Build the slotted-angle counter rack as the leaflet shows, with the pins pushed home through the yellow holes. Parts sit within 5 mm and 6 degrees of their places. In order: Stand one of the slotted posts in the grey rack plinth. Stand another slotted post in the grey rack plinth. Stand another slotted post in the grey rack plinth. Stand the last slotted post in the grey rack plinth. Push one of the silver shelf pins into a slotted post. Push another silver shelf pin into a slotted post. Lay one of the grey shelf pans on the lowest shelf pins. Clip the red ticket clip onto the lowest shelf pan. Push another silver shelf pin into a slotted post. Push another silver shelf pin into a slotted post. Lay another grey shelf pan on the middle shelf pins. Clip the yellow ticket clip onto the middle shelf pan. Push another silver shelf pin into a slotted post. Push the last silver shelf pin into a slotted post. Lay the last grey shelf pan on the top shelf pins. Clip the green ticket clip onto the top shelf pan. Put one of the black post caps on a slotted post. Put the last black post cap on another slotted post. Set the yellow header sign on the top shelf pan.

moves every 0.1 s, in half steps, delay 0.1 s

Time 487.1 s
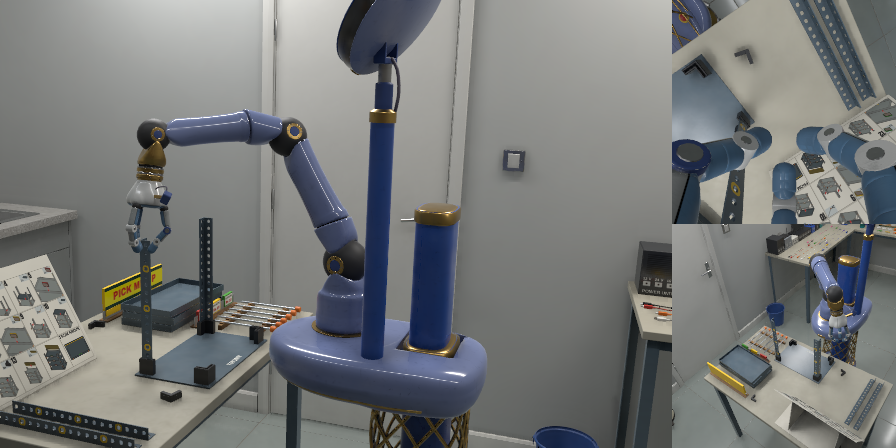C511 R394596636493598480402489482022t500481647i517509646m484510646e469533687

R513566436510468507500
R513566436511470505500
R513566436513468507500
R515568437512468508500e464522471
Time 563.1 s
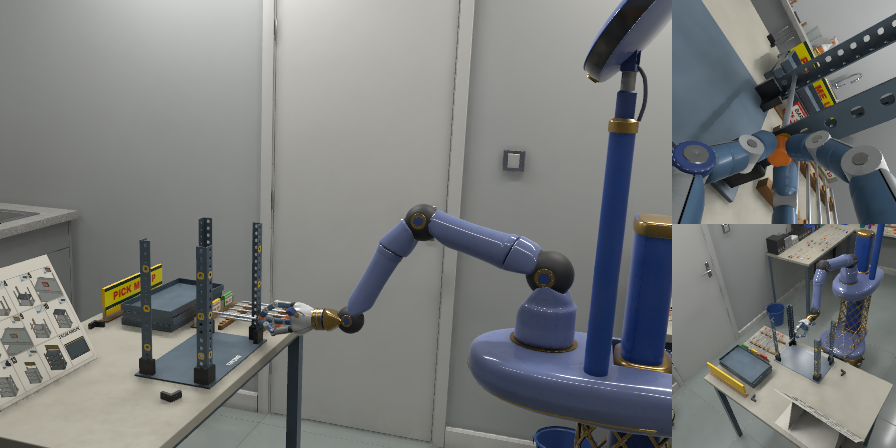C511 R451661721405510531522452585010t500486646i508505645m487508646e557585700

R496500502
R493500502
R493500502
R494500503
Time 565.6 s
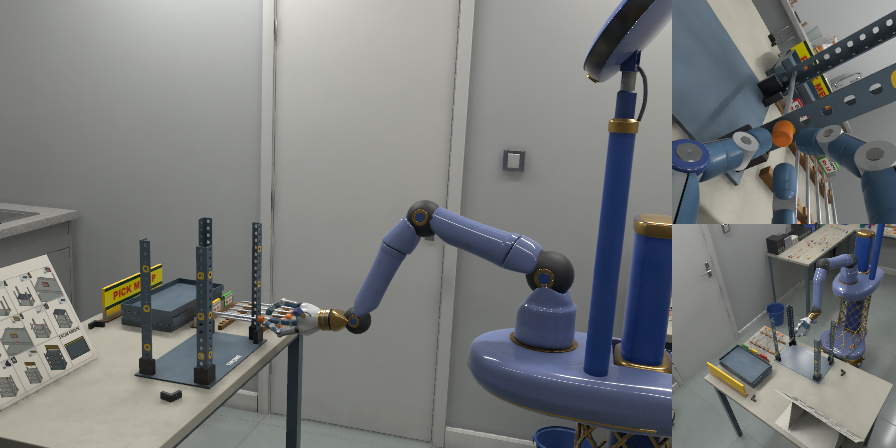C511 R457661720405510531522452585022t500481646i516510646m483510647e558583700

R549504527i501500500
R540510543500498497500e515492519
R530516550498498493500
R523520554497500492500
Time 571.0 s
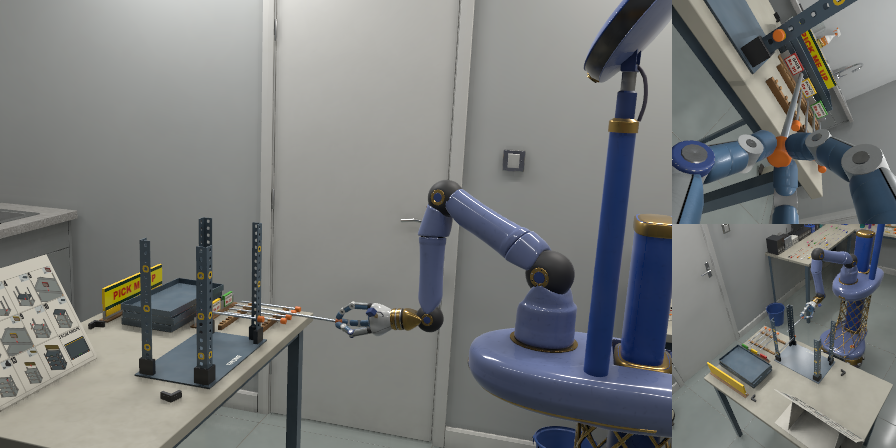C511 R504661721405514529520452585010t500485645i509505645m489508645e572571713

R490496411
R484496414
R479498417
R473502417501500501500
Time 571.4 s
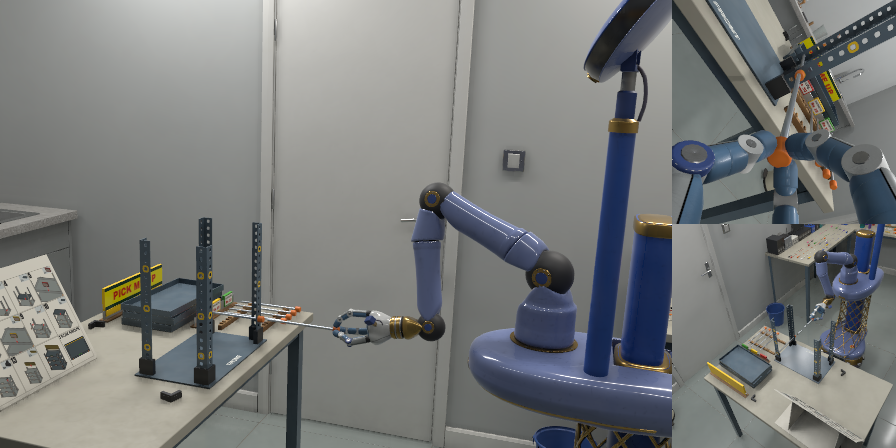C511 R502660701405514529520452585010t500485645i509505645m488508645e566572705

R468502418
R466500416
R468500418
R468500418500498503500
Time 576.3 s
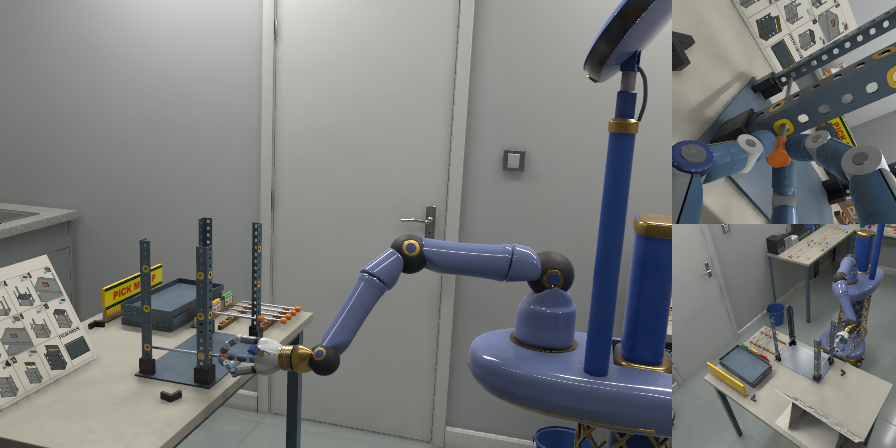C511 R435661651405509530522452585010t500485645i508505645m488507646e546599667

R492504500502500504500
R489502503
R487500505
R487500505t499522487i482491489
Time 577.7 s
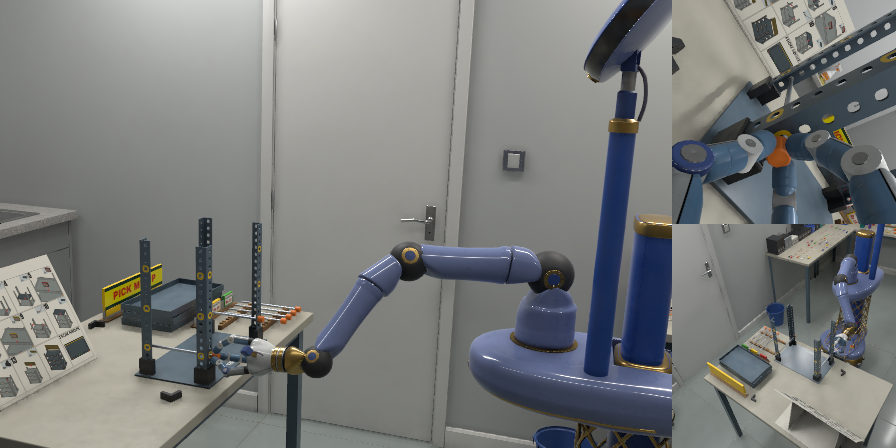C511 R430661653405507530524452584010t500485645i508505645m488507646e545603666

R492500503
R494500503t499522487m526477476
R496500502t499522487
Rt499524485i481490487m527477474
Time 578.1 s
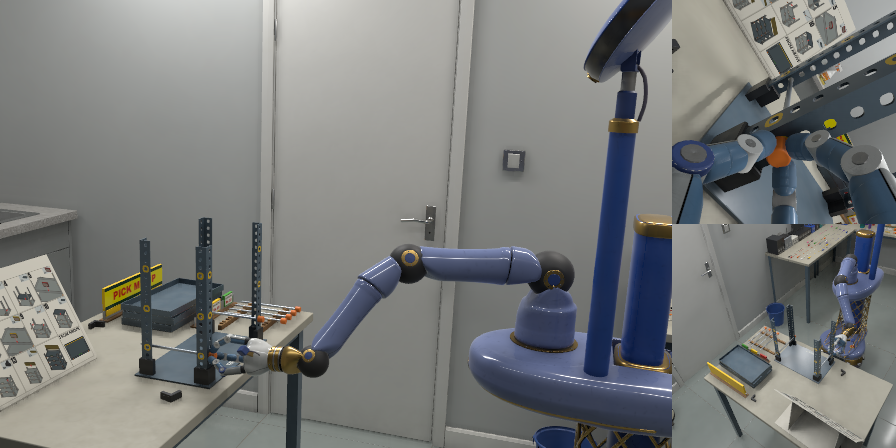C511 R429661653405507530524452584010t500485645i508505645m488507646e545604665

Rt499526483i478488484m530475470
Rt499529481i475486481m533474466
Rt499530479i474485479m534474464
Rt499523486i479489486m528478475
Rt500508496i493496496m510491494
R500500500t500499500i501500500m499500500
Rt500499500i501501500m499500500
Rt500498500i501501500m499500500
Rt500498500i502501500m499500500
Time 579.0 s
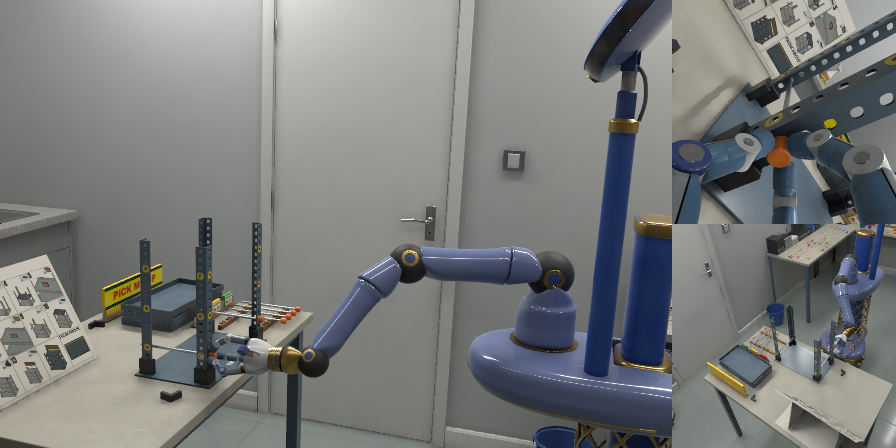C511 R429661653405507530524452584014t500483646i510506646m486509646e545604665

hold
Rm499500499
Rt500501499
Rt500502500
Rt500502500
hold
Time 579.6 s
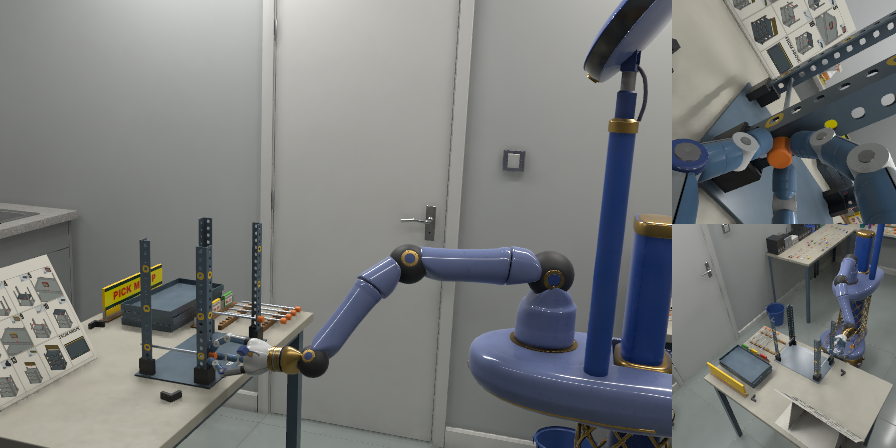C511 R428661653405507530524452584016t500482645i511507646m485509645e545604665

R507498498
R515498495e500494511
R522498494
R528496491
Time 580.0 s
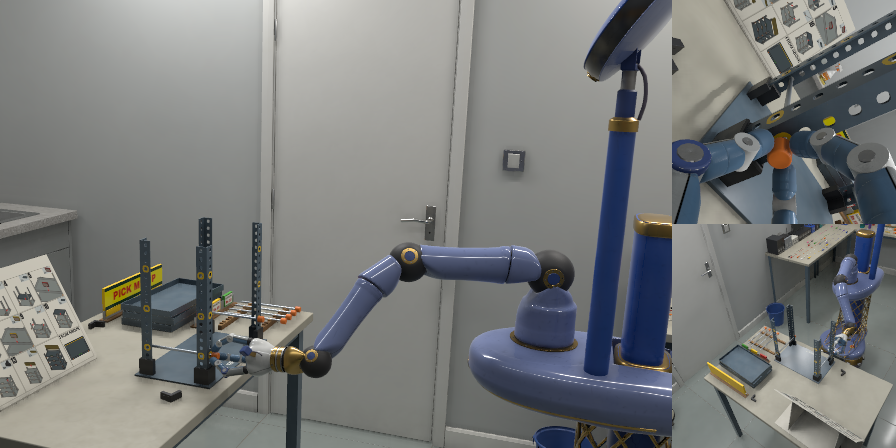C511 R431661652405507530524452584016t500483646i512507646m484509646e545603667

R532496489
R531498490
R525498493
R518498495t500499500i503502500m500500501
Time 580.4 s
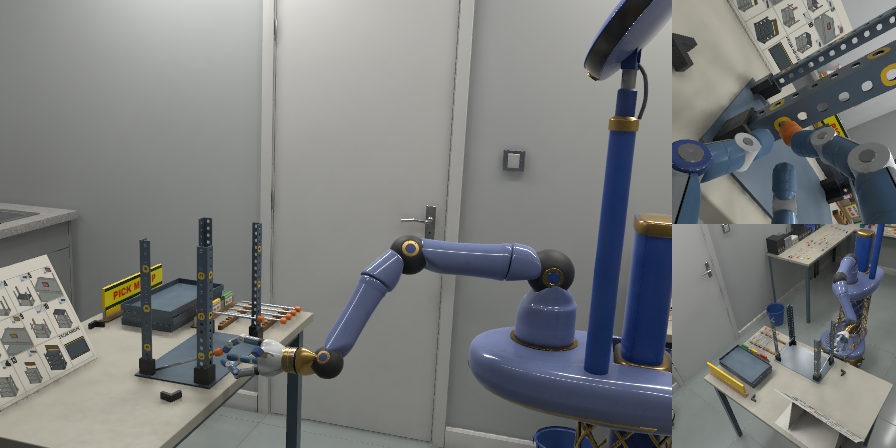C511 R438660650405507530523452584016t500483646i512507646m484509645e546599668

Rt500498501i504502501m499500501
R503500500i504502501
Rt500498501
Ri502501500
R500498500t500497500i503502500m498501500
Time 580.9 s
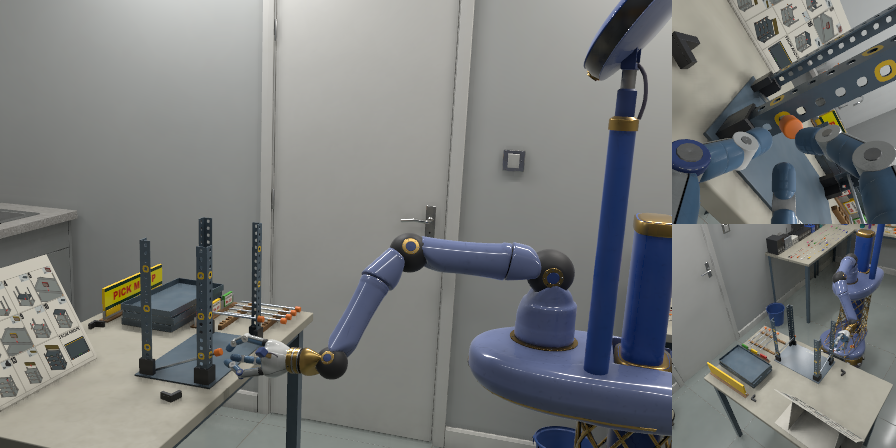C511 R439660650405507530524452584021t500481647i516509647m484509646e546598668

R499496499498500496500
R497494500498500490500
R497490503495500485500
R496488502494498480500
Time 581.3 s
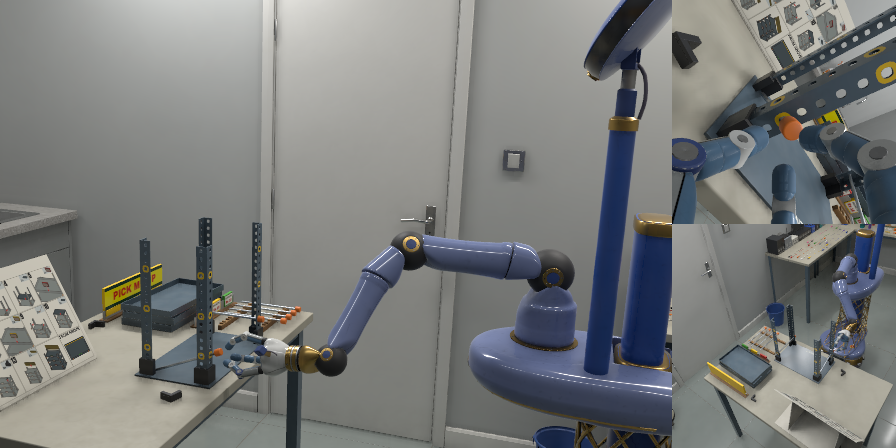C511 R439660650405512530521451585026t500479647i519511647m482510646e546595669

R496486502492498479500
R496486502492500479500
R496486502492500479500
R496488502492500479500
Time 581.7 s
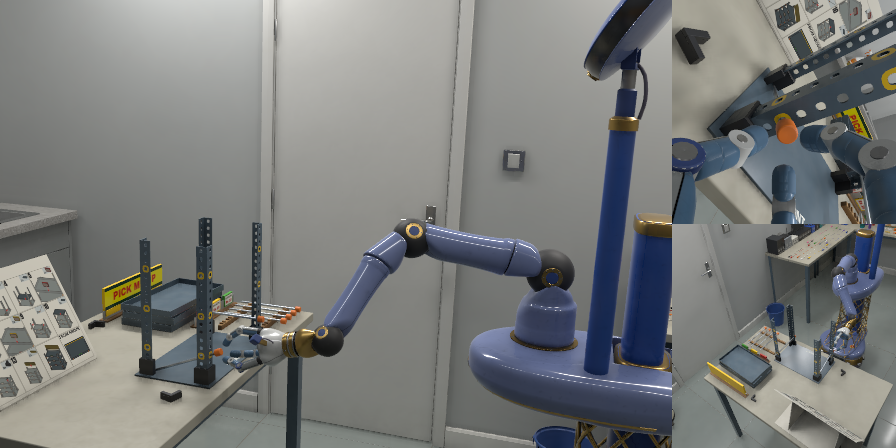C511 R438658650408528529513453587027t500478647i519511647m482510646e548587672

R499490501494500480500
R497492500495498487500
R499496501498498493500
R499498501500500497500
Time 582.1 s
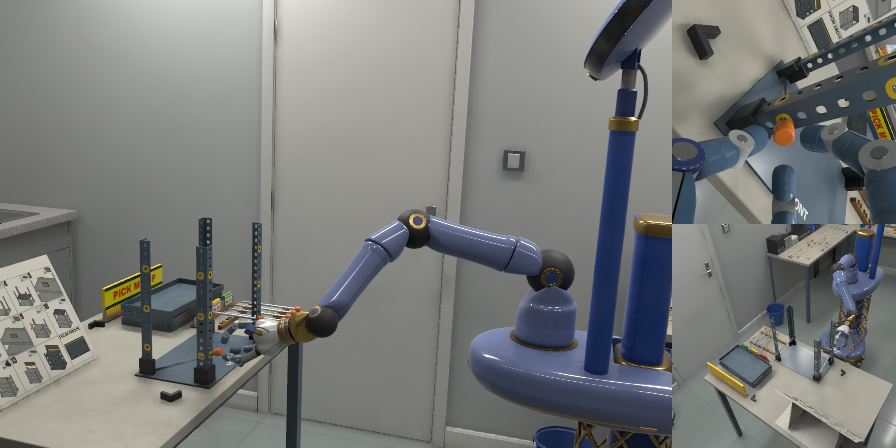C511 R437657650412539527507455589027t500478647i519511647m482510646e549584673

hold
hold
R496502502
R490504505
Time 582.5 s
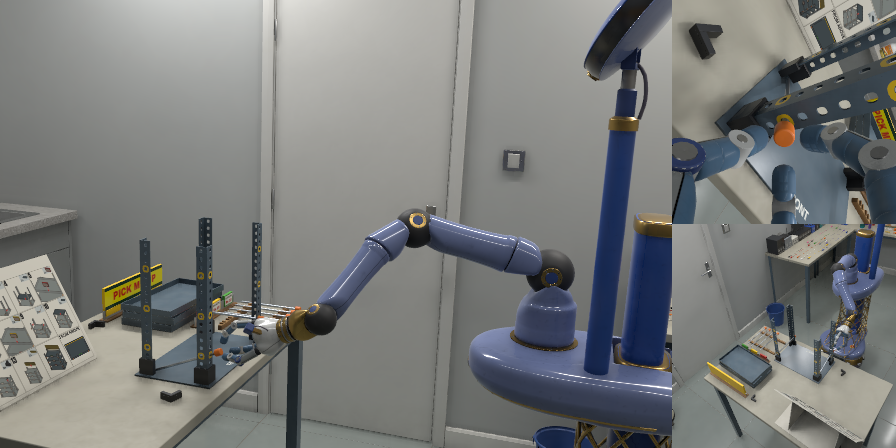C511 R437657650412540527507455589027t500478647i519511647m482510646e549584672

R483508506
R479510508
R482508508
R487506505
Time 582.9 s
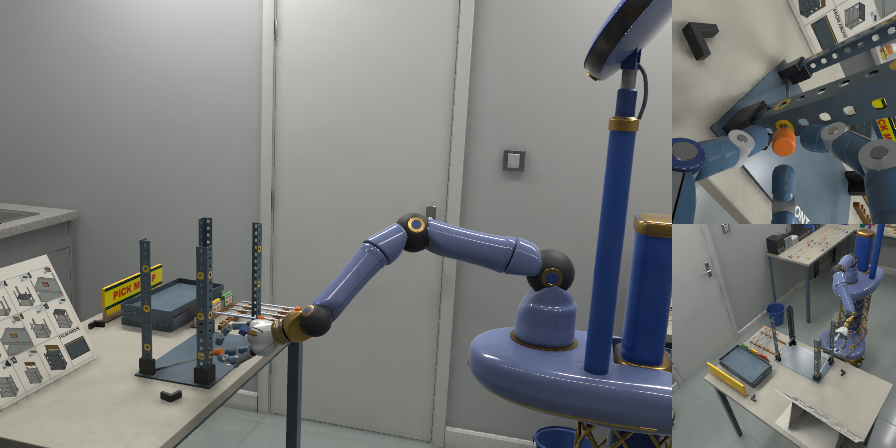C511 R434658652412540527507455589027t500478647i519511647m482510646e548587672

hold
R499500499
hold
hold
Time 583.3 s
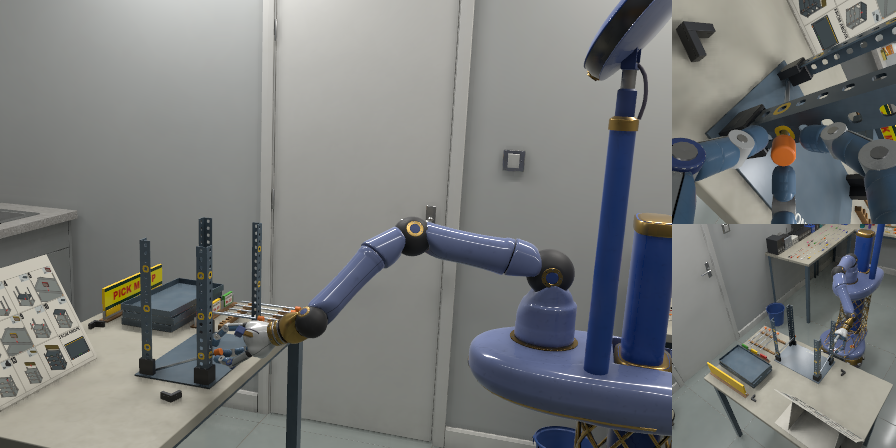C511 R432659652412540527507455589027t500478647i519511647m482510646e547589671

Rt500503500i497498500m502499500
Rt500505500i496497500m504498500
Ri495497500
Rt500505500i495497500m504498500
Rt500505500i495497500m504498500
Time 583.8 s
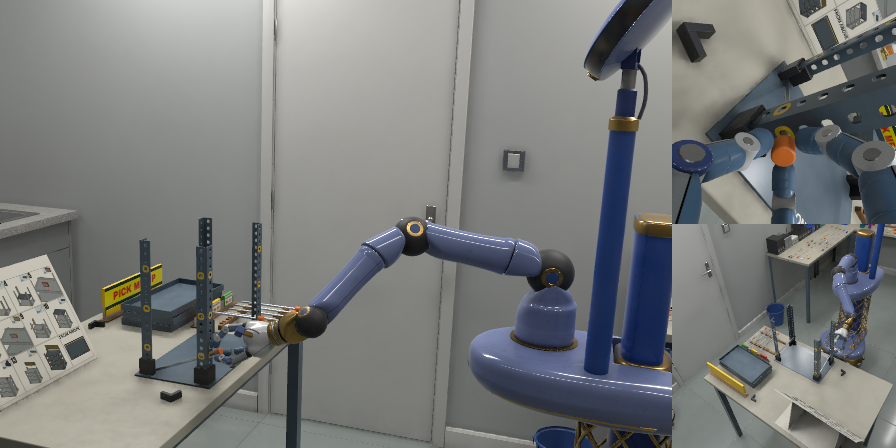C511 R432659652412540527507455589018t500483647i515508647m485509646e547589671

Rt500505500i495497500m504498500
Rt500501499i498499499m502499499
Rt500512493i484491489m516491490
Rt500523486i471484477m528483478
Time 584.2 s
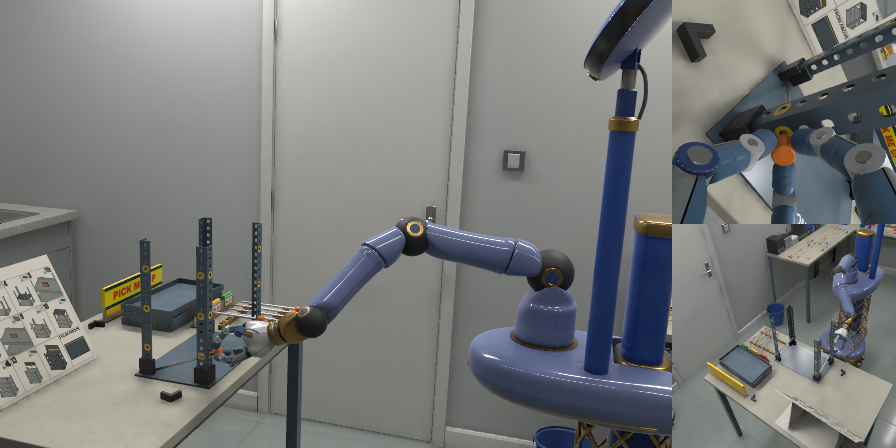C511 R432659652412540527507455589013t500485646i512507647m487508647e547589671

Rt500530479i465480467m535479468
Rt500529480i466481469
Rt500528481m534480470
R504500498
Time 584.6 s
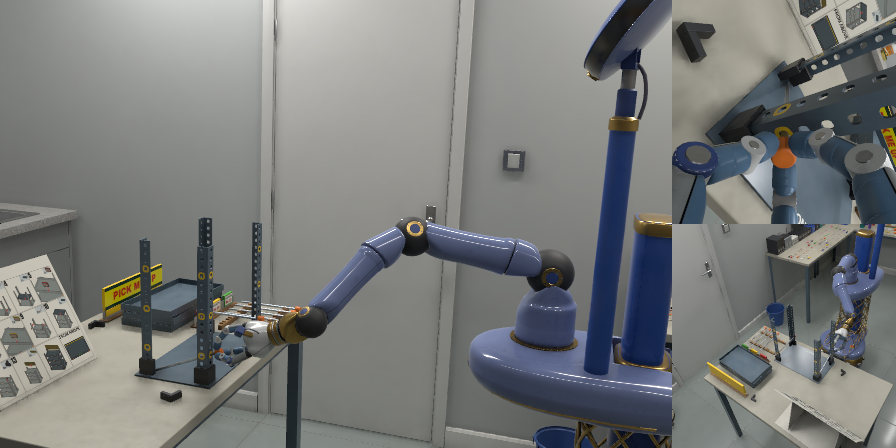C511 R432659652412540527507455589010t500487645i511506646m488507646e547589671

R510498498
R513496498
R511498497500500503500
R508502497503500508500
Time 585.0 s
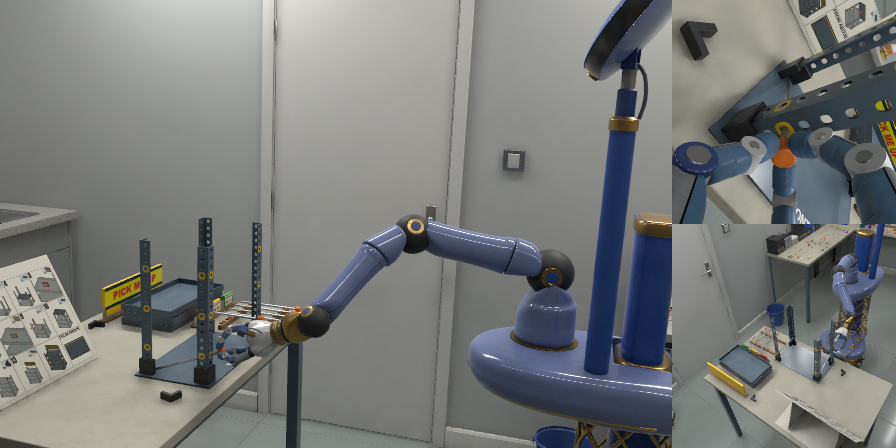C511 R434659652412539527507455589010t500488645i511506645m488508646e548587672

R507506498505500513500
R504508498506500517500
R504510498506500520500
R503510500506500522500
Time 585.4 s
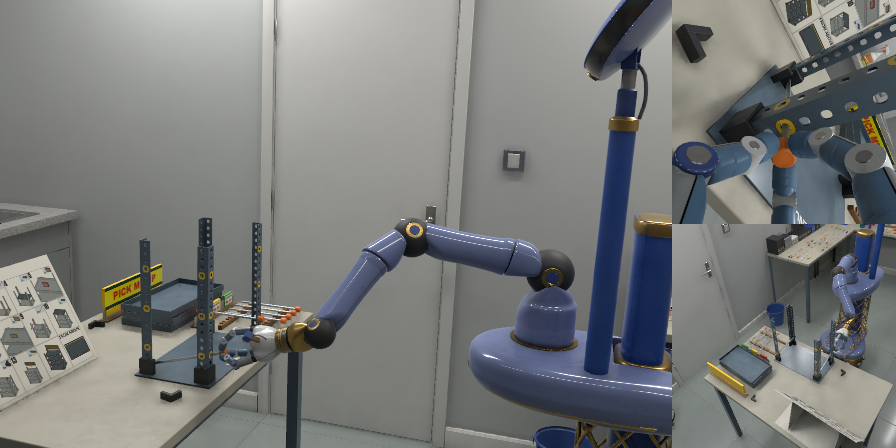C511 R435659651408527528513453587010t500488645i511506645m488508646e547591671

R503510500506500522500
R503510500506500522500
R503512500508500521500
R501510499508500521500
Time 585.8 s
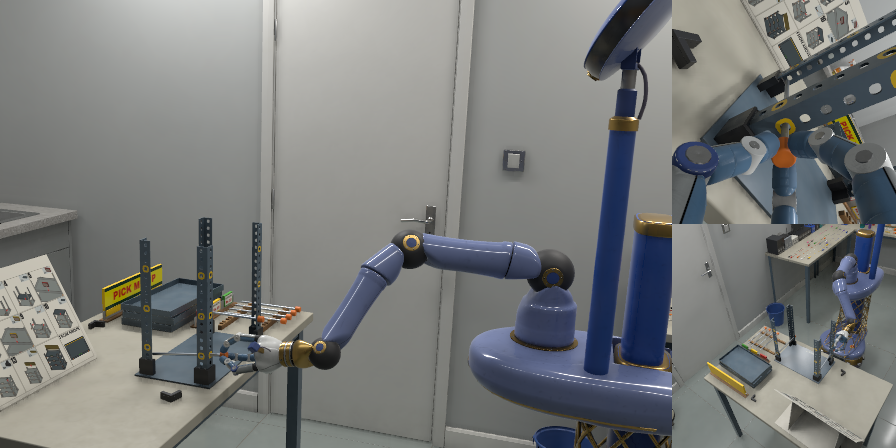C511 R435661651405510529521452585010t500488645i511506645m488508646e546598668

R500508500506502517500t500527482i466482471m534479469
R500506500503500511500
R501502501502500507500
hold
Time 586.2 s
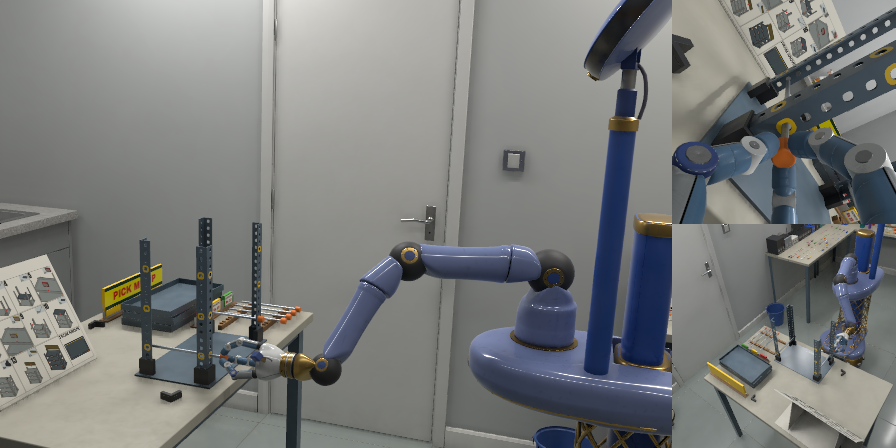C511 R436662651404501529525451584010t500488645i511506645m487507646e545603667

R500500500
hold
hold
R496500502
R489502503501502501500
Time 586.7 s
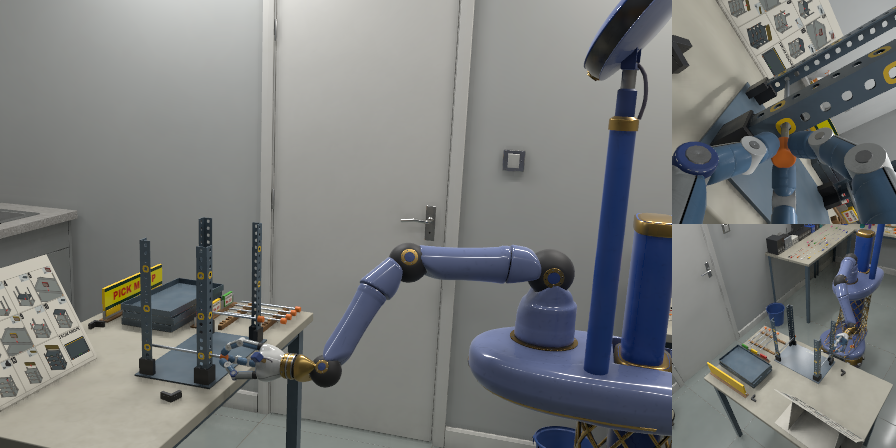C511 R435662651404500529526451584010t500488645i511506645m487507646e545604666

R487502505
R487500505
R487500505i466483471
R486500503
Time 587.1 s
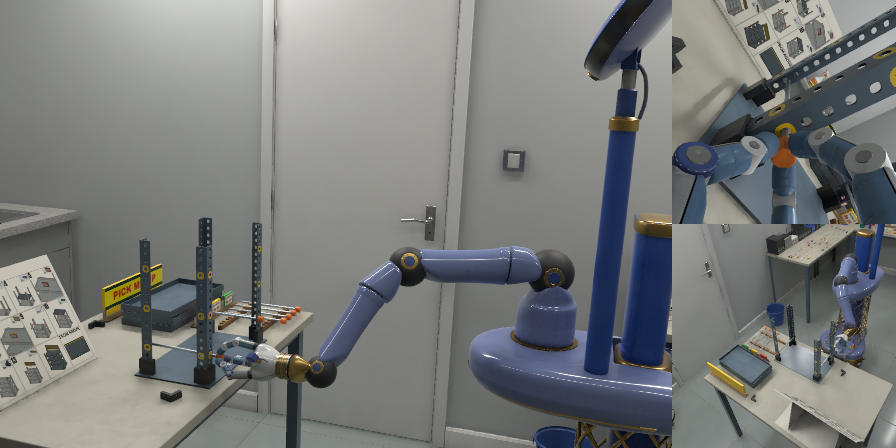C511 R433662652405499530527451583010t500488645i511506645m487507646e545606665

R489500503
R492502503
R496502502
hold
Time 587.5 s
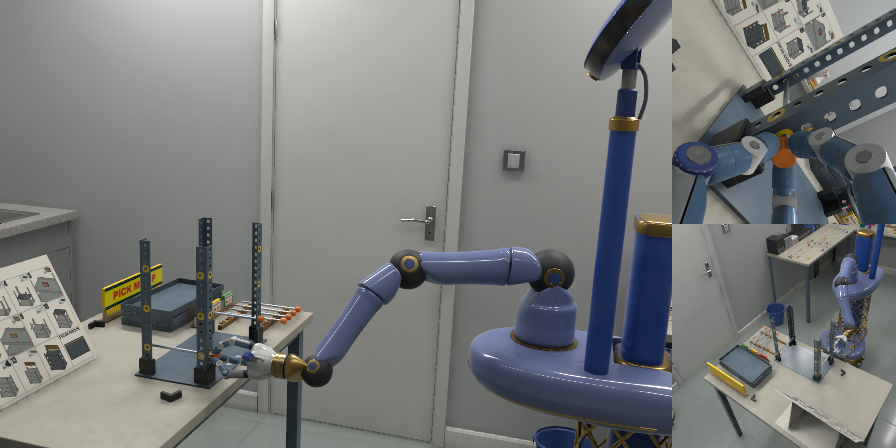C511 R430662653405499530527451583010t500488645i511506645m487508646e545608664

hold
R494500500
R490500502
R489500503
R492500503
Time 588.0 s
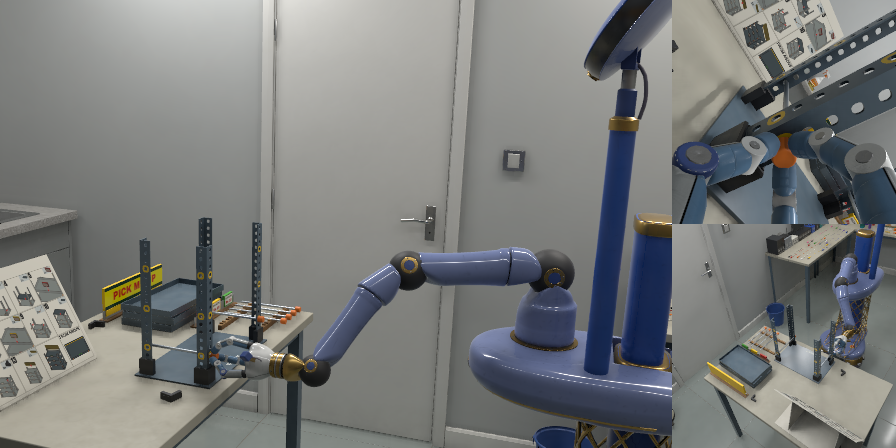C511 R429662653405499530527451583010t500488645i511506645m487508646e545608664

R493500502
R496500502
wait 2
Rt500514492i480491488m520488487
R499500501t500501500i499500500m501500500
Rt500499500i501500500m499500500
R499500501t500498500i501500500m499500500
R499500501t500498499i501500499m499500499
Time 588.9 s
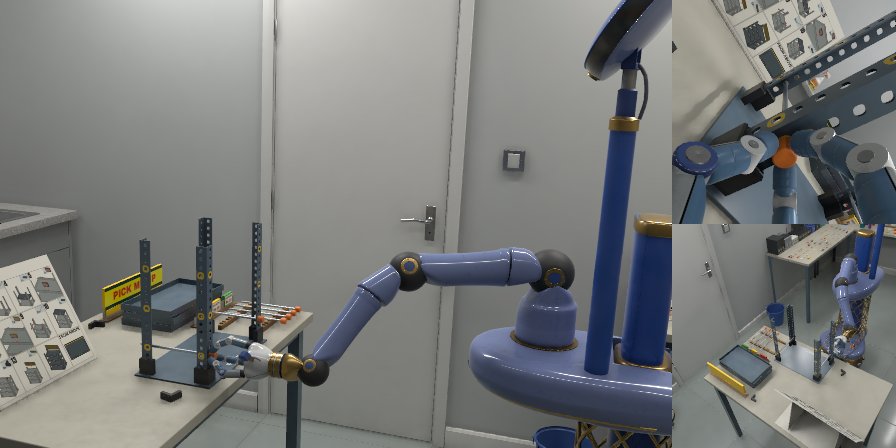C511 R429662653405499530527451583014t500486646i513507646m486509646e545609664

Rt500498499i501501499m498501499
R503500500t500490501i508506500m492504500
Rt500489501i512508500m491505500
R503498500t500491501i510506501m493504501
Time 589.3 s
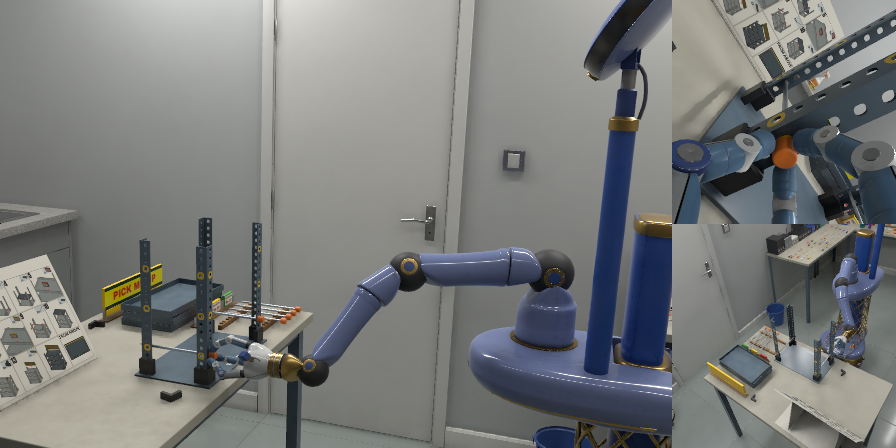C511 R429662653405499530527451583020t500482645i515508646m483510646e545609664

R503498497i505503501
Ri501500501
hold
Rt500499500
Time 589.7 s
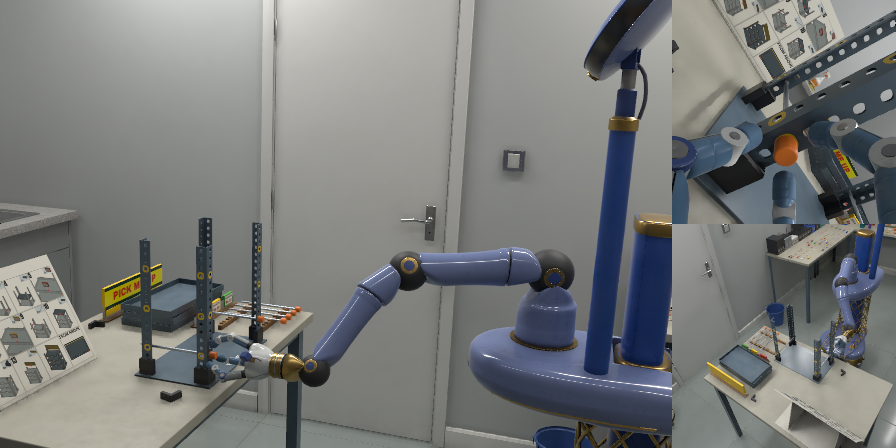C511 R429662653405499530527451583038t500473646i524514647m477514646e545608664

hold
R501500501
R507500498
R515500495
R524500492
R529500492
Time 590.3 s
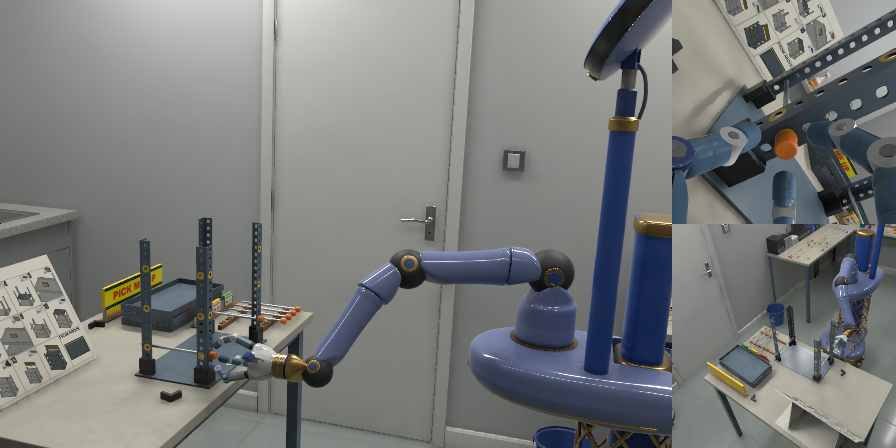C511 R432662652405499530527451583038t500473646i524514647m477514646e545606665

R534500490
R531498490
R524498492
R515498495
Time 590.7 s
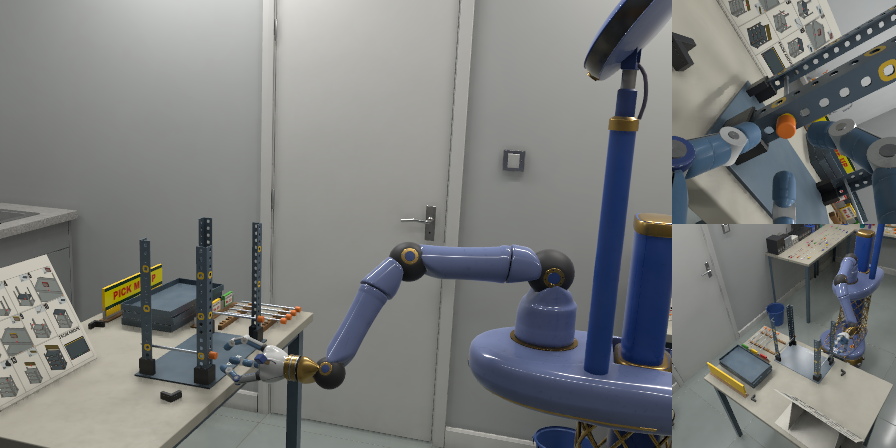C511 R438662650405500530526451583038t500473646i524514647m477514646e545603666

R510500498
hold
R500500500
hold
R504498498
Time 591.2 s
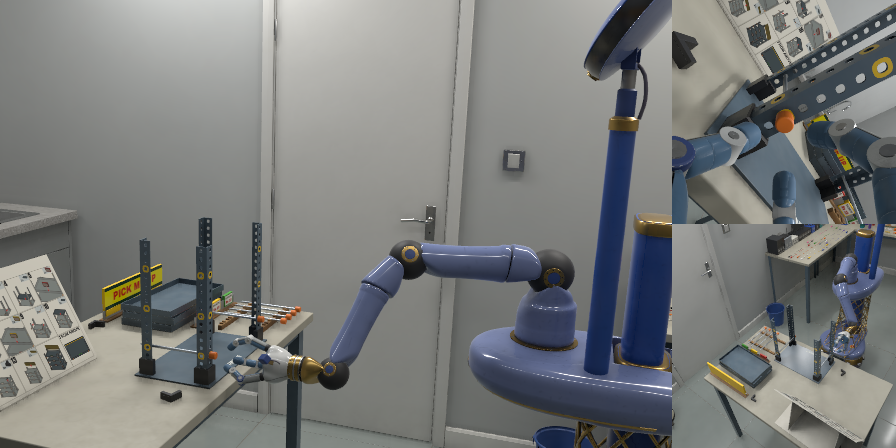C511 R440662650405499530527451583038t500473646i524514647m477514646e545602666

R520494494498500496500e502486513
R539488487498500493500
R562476481495498490500
R576468475495500487500
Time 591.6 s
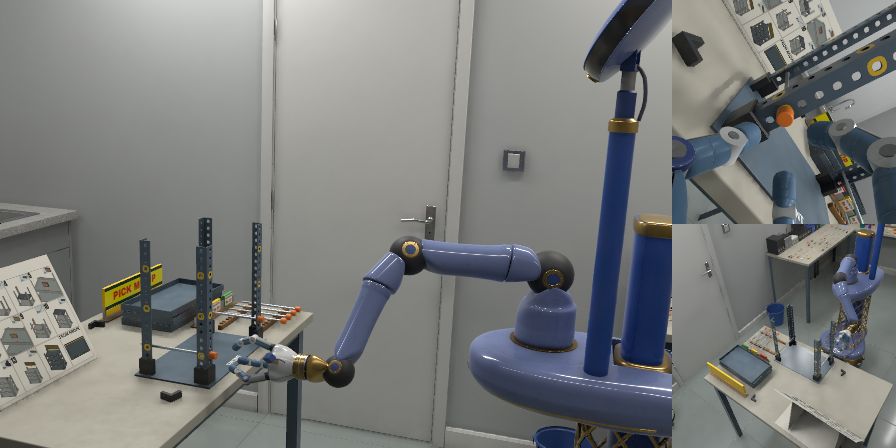C511 R446660647405503530524451584038t500473646i524514647m477514646e546595669

R583458473495500485500
R580450476494500480500
R576440480494502478500
R570434484492502476500
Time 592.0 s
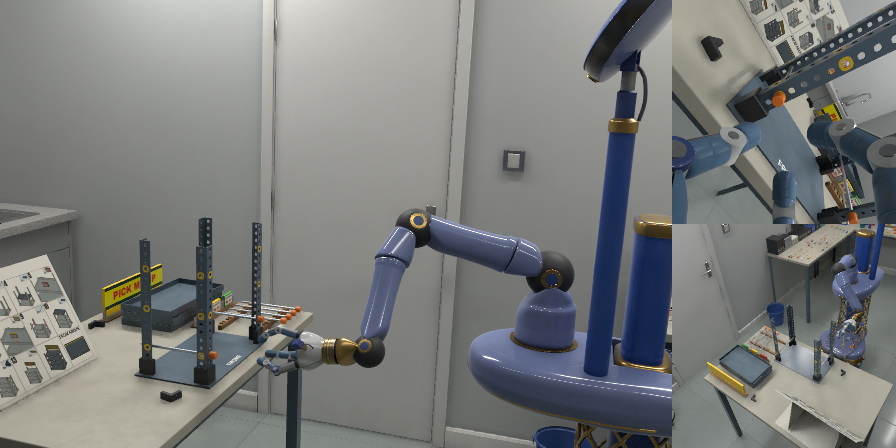C511 R462653643405515528518452586038t500473646i524514647m477514646e550581672

R567430484491500475500
R565428487492502476500e556410519
R552442488494502480500
R536458490495502485500
